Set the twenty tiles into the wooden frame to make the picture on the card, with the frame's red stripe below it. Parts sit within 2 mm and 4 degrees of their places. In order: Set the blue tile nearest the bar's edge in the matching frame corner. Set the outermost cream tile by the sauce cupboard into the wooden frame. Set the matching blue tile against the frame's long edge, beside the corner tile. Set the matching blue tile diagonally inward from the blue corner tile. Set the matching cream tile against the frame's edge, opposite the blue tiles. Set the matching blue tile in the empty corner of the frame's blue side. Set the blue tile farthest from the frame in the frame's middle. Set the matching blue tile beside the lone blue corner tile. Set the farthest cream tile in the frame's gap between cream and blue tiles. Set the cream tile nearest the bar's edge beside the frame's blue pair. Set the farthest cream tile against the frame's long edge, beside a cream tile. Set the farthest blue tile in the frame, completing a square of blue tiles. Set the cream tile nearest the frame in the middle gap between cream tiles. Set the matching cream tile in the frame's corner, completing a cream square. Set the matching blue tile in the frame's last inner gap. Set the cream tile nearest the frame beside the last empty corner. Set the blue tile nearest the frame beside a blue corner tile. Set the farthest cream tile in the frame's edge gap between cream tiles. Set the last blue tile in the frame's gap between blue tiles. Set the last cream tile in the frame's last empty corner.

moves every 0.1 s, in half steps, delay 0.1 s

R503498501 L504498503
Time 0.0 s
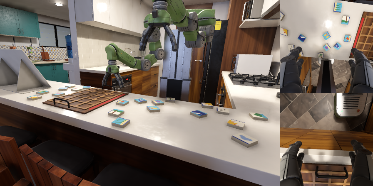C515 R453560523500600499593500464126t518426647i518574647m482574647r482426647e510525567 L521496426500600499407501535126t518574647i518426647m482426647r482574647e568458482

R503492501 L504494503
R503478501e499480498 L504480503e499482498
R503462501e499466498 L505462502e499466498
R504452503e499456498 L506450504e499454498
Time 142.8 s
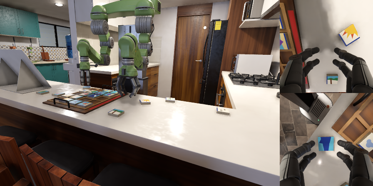C515 R404556519499600499525499403059t519462647i518538647m482538646r482462646e422519591 L498554440502600501589499455040t518529646i518472647m482472647r482528646e506518512

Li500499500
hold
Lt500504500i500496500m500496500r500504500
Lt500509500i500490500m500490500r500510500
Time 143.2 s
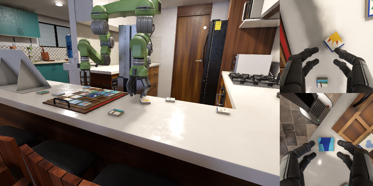C515 R405555520499600499525499403059t519462647i518538647m482538646r482462646e422519591 L500554440500600501589500454042t518529647i518471647m482471647r482529646e506518512

Li500491500m500491500r500509500
L502498503
hold
hold
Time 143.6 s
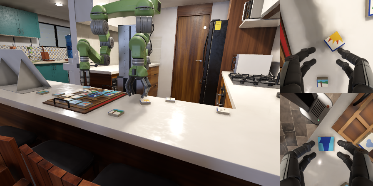C515 R405555520499600499525499403059t519462647i518538647m482538646r482462646e422519591 L500554440501600501589500454059t518537647i518463647m482463647r482537646e506518512

L501500502500498500500
L504500502500490500500
L510502505500478500500e503500505
L520504509498462501500e505498511
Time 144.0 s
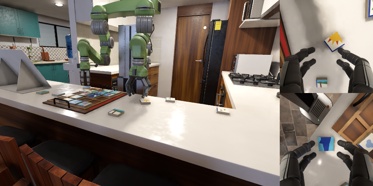C515 R405555519499600499525499403059t519462647i518538647m482538646r482462646e422519591 L500554440501600501591500459059t518538647i518462647m482462647r482538646e506518513

Re500502500 L527506514498448501500e507494519
L531506516498438501500
L531508516500438500500
L526508512500448500500
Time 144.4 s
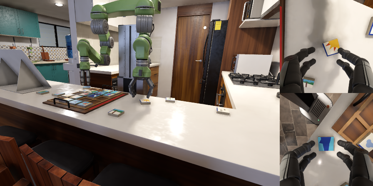C515 R405555520499600499525499403059t519462647i518538647m482538646r482462646e422519591 L506555442499600500600501495059t518538647i518462647m482462647r482538646e508519516

L519506507500462500500
L510502505500478500500
L505500504
hold
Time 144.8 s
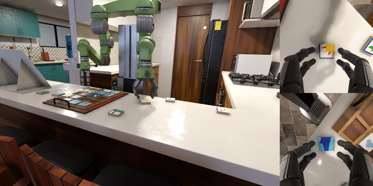C515 R405555519499600499525499403059t519462647i518538647m482538646r482462646e422519591 L509556444499600501598501519059t518538647i518462647m482462647r482538646e508520517

hold
L500508500
L500518500
L500526500
